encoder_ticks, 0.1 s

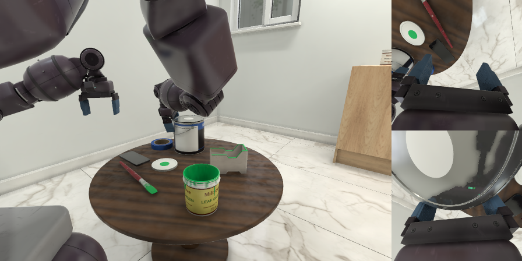R joints 88 36 -27 67 26 -87 -46, 885 -218 550, 20 -19 -96, -95 22 -24, 94. L joints 88 33 -39 111 49 -115 71, 657 19 670, 0 -1 -100, 0 100 -1, 94. Torso joints 5. Camera -69 -290 816, 95 -4 -30, -4 -100 -2
3051,2463,1739,2814,2341,1055,1524,94,3044,2425,1599,3308,2600,737,2859,94,5

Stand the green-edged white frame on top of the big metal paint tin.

3018,2489,1752,2860,2350,1043,1529,94,3044,2425,1599,3309,2600,736,2859,94,5
